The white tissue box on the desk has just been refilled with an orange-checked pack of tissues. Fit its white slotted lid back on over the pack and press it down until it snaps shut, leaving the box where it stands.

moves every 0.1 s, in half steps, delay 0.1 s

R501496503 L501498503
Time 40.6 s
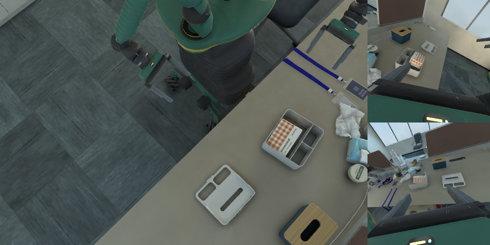C572 R488771370574550455444509418110e481678427 L626782398445551434418483555110e621690477

B500496496
B499485487
R496500500 L496496500 B497471476
B495458465
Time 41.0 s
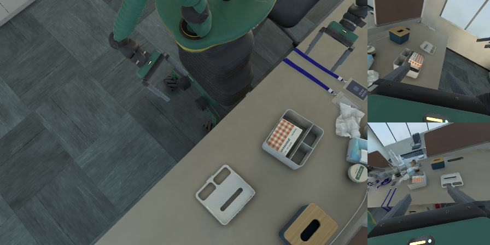C572 R481770370572550452441508420110e474678426 L620782393442550435420483558110e616690470

B493449456
B492443451
B492441449
B493443451
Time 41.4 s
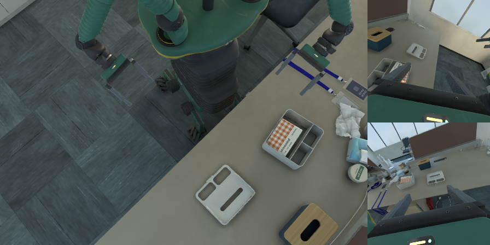C572 R440772365565550442430509429110e444679423 L581782368434551445429483569110e591690447

B493450456
B495460464
B497472474
B498486487
